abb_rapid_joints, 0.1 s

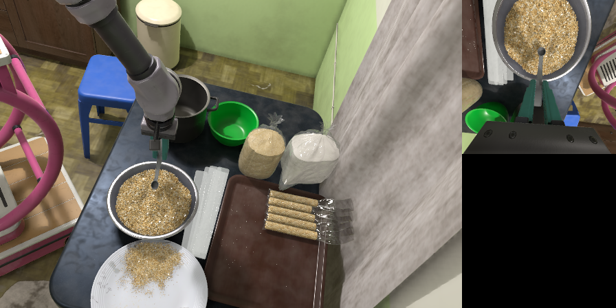R joints 68 53 19 105 -36 32 -88, 559 -539 855, 3 3 -100, -76 65 0, 14. Camera 250 -1116 1740, 43 44 -79, 82 -55 13
MoveAbsJ [67.6,52.6,18.7,104.8,-36.2,31.9,-88.1], vmax, fine, tool0;
g_MoveTo 13.5;

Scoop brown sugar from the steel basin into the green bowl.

MoveAbsJ [67.7,53.9,18.2,104.0,-36.4,31.3,-88.2], vmax, fine, tool0;
g_MoveTo 0.5;
